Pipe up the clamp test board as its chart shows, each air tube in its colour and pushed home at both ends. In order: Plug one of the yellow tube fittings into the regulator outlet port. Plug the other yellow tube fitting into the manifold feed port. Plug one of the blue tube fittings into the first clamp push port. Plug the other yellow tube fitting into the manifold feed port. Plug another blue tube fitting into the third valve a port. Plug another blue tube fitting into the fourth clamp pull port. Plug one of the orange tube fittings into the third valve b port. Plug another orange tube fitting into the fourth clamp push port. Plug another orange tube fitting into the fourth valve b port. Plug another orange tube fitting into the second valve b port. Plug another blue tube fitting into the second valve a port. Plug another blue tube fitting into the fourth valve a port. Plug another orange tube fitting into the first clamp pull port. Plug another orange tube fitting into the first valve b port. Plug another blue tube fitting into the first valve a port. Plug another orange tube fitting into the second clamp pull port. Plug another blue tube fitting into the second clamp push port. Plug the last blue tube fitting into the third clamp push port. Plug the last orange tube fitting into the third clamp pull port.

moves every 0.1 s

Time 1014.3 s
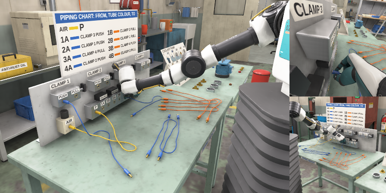C522 R478618535462587532566501575000t514537624i516557626m506545563r490543556l478542551e551555471

hold
hold
R502498498
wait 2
Rt505513496i502486495
Rt499500500i500499500
Rt500498500i500502500
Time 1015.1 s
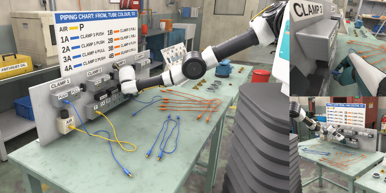C522 R478617535462587532566501576001t514536625i516559626m506545563r490543556l478542551e552557471

Rt500496500i499504500
Rt501493500i499507499m500500502r500499502l500499501
Ri499506499m500501504r500497503l501497503
Rt500497500i499503499m500500505r500498506l500498505
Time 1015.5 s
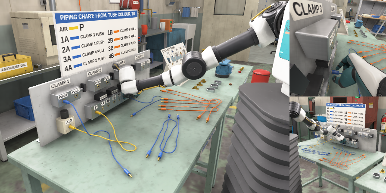C522 R478618534462587532566501575011t515529625i515565625m507545566r490540558l478539553e552557471

Rm500498508r500499504
Ri500499500m500497505r500500503l500500502
Rt501500500m500499504r500500502l501500502
R503497499500498500500i500499500m500500502r500500502
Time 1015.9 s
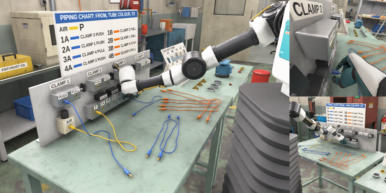C522 R478618534462587532565501576010t515529624i515565625m507543572r490540563l479539557e552557471

R507497497500495500500r500500502
R511498495501493500500m500501502r500500502l500500502
R512497494501492500500r500500502
R510497495500493500500r500500502l500500502
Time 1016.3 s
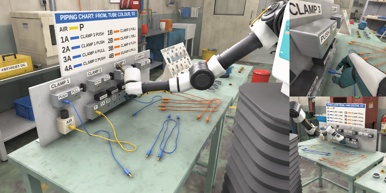C522 R481617533459587529558500582010t515529625i515565625m507544574r490540565l479539559e561568472

R508497496500495500500
R505497497500497500500
R503498498500498500500
hold
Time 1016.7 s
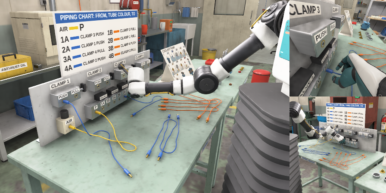C522 R483617532458587527554501584010t515529625i515565625m507544574r490540566l479539560e565572472

hold
hold
Rt500505500i501496500
hold
Rt499505500i500496500
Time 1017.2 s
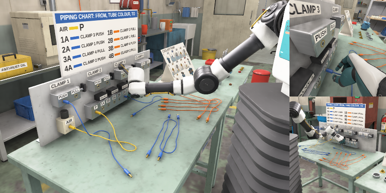C522 R483617532458587527554501584004t515533625i516561625m507544574r490540566l479539560e566573472

Rt500505500i500496500
Rt500505500i500496500
Rt500505500i500495500
Rt500505500i501495500
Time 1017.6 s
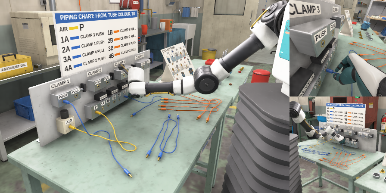C522 R483617532458587527554501584000t515538625i516557626m507544574r490540566l479539560e566573472

Rt500505500i501495500
Rt500506500i501495500
Rt500507499i501494499
R500498500t500508499i501493498
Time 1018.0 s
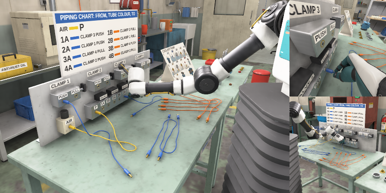C522 R483617532458587527554501584000t515540626i517555626m507544574r490540566l479539560e566573472

Rt500509497i501492497
Rt501518493i503481493m500500498r500501498l500500498
Rt503530487i505470486m500500497r500500497l501500497
Rt504534485i506467483m500500497
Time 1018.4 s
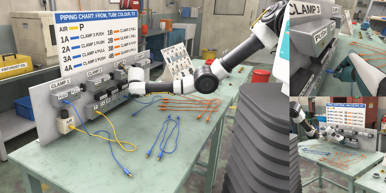C522 R483617532458587527554500584000t515540626i517553626m507544572r490540564l479539557e565572472

Rm500500497r500500497l501501497
R500498499m500500497r500500497
Rm500500497l500500498
Rt504533485m500500497r500500497l500500498
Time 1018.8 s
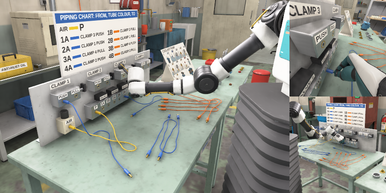C522 R483617532458587527554501584000t512545625i517549625m507544568r490540561l479540555e565572472

R500499500m500500497l500500498
R499499500i505473485m500500497r500501497l500501498
R498498500m500500497l500501498
R498499500t510526488i504479488m500500497r500501498
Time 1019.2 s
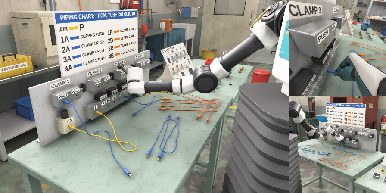C522 R482617532458587527554500584000t508549623i519541622m506545566r490541558l479541552e564572472

R498498501t510526488i504480488m500500497r500501498l500501499
R498498502l500501499
R497497503r500501499
R497497502m500499498r499502499
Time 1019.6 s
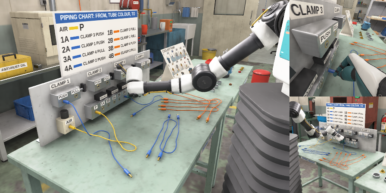C522 R481617533458587526554500584000t507551622i519539621m506547565r490542556l478542551e563570472

R497497502
R496497502
R495497502
R495496503
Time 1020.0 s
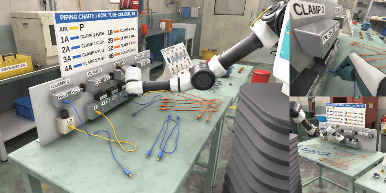C522 R480617533459587526554500584000t507552621i519538621m506547565r489543556l478542551e562569472

R495496503t511522490i503484490
R495496503
hold
hold
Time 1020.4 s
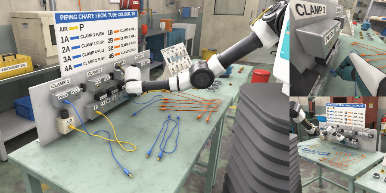C522 R480617533459587526554500584000t505553621i519536620m506548565r489543556l478542551e560567472

hold
hold
Ri503487492
R497496501m501498499
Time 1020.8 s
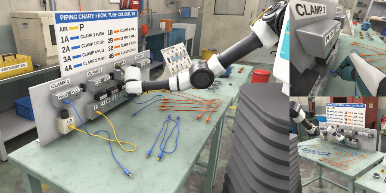C522 R479617534459587526554500584000t505553621i519536620m506548565r489543556l478542551e560567472

hold
hold
hold
hold
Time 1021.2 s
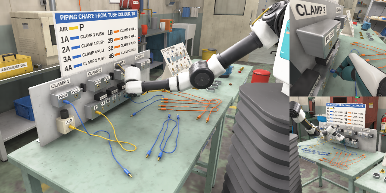C522 R479617533459587526554500584000t505553621i519536619m506548565r489543556l478542551e560567472

Rm500498499
hold
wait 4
R496496501
R496496502
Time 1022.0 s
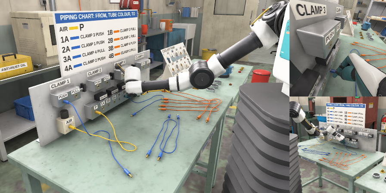C522 R479617534459587526555500584000t505553621i520535619m506548565r489543556l478542551e560567472

R495496502
hold
R495496502
hold
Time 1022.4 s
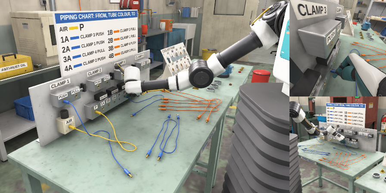C522 R479617534459587526555500584000t505554620i520533618m506548565r489543556l478542551e559566472

R496496502i502490493
hold
Ri502491494
Ri502492495
hold
Rm500498500
R499496501501500501500t512513495i501497498m501497501r500499502l500499501
R502496500501501501500t509495501i498514504m500498503r500498504l501499504
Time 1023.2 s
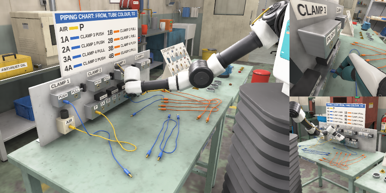C522 R479617534459587527555500584000t505554620i520534618m506548565r490543557l478541551e559566472

R504497499501502501500t508484503i496526507m500497506r501498508l501498507
R505497498501502501500t507478504i495529507m500495508r500499505l500499504
R506497497500502501500t508474504i496527507
R508499497500502500500t511475503i496525506m500499504r500500502l500500502
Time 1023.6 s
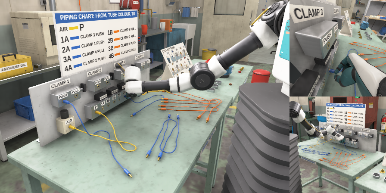C522 R480616532458586528557501582000t510535623i518548621m506543573r490541563l478540556e561568472

R509502499500502500500t506491501i496524505
R507503500t502501501i496524505r500500502
R503499500500501500500t499505500i499508501r500500502l500500501
Ri500496500
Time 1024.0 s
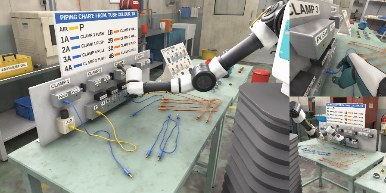C522 R482617533459587529559501581014t516528624i514572626m506544575r490541565l478540559e563570472

R501497497i501492499r500499501
Rl501499501
hold
hold
Rt500502500i500497500
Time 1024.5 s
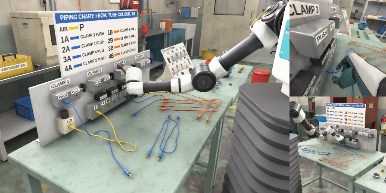C522 R482617532459587529559500581010t515529624i515565625m506544574r490540566l479539560e563570472

R500499499t500503500i500495500
Rt500504500
Rt500504500i501495500
Rt500504500i501495500
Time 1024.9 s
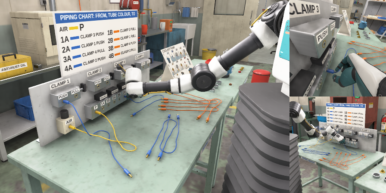C522 R482617532460587529559500581003t515533624i516559626m506544575r490540566l479539560e562570472

Rt500504500i501495500
Rt499504500i500495500
Rt499504500i500494500
Rt500504500i501494499
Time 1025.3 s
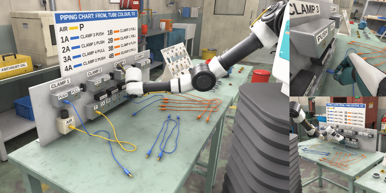C522 R482617532460587529559500581000t515538624i516554626m506544575r490540566l479539560e562570472

Rt500504500i501493498
Rt500504500i501494498
Rt500505500
R500498499t500506500i500499500
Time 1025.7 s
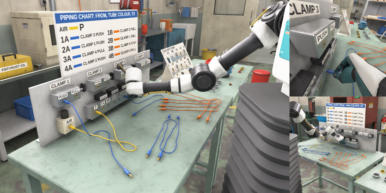C522 R482617532460587529559500581000t515541625i516553626m506544575r490540566l479539560e562570472

R499498499
R498498500t499506499i500497499
R497498501t501514494i503483494m500500498r500500499l500500499
R497498502t503527487i506469486m500500497r500500497l500500497
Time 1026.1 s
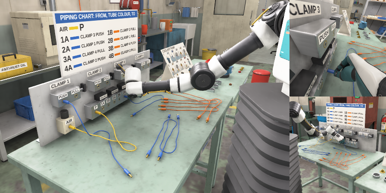C522 R482617532460587529559500581000t514545624i516554626m506544574r490540566l479539559e561568471

R496498502t506537478i509460476
R495497502m500500497r500500497l501500497
R494497502t505536480m500500497r500500497l501501497
R493497503m500500497
